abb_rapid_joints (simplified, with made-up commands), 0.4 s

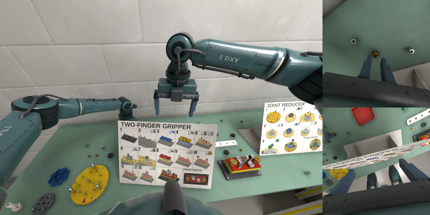R joints 105 17 -86 95 -75 97 -101, 416 -13 340, 0 0 -100, 0 -100 0, 110. L joints 83 33 -112 68 93 -65 6, 552 244 56, 1 1 -100, -50 -86 -2, 22. Torso joints 454. Base. Head 5 38. Camera 115 8 595, 78 7 -62, 9 -100 0
T_ROB_R: MoveAbsJ [104.7,17.2,-86.2,95.1,-75.2,96.7,-100.7], v10, fine, tool0;
T_ROB_R: g_MoveTo 110.0;
T_ROB_L: MoveAbsJ [83.4,33.1,-111.5,68.5,93.2,-64.7,5.6], v10, fine, tool0;
T_ROB_L: g_MoveTo 22.2;
Set_torso [454.4];
Set_base [0.0,0.0,0.0];
Set_head [5.1,38.1];

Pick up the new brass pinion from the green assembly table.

T_ROB_L: MoveAbsJ [80.3,32.0,-111.3,65.5,92.4,-62.6,4.3], v80, fine, tool0;
